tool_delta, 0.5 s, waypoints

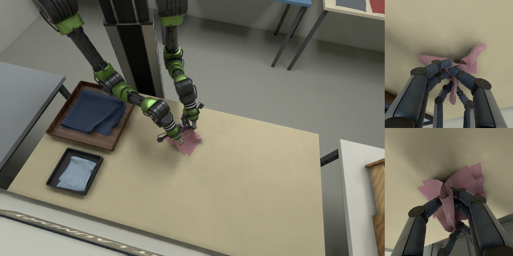R -46 948 433, 14 99 9, -61 1 79, 0, tips 0 -9 146, 12 6 148, -12 6 148. L 9 927 502, -10 99 -10, 63 -1 -78, 0, tips 0 8 144, 12 -4 146, -12 -3 145. Base. Camera 1016, 3 88 47, 100 -3 0

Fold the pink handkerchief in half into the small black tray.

R502502454501500501500t500531481i500475487m500474486 L491502467499502498500t500476486i500520489m500519489 B500500500
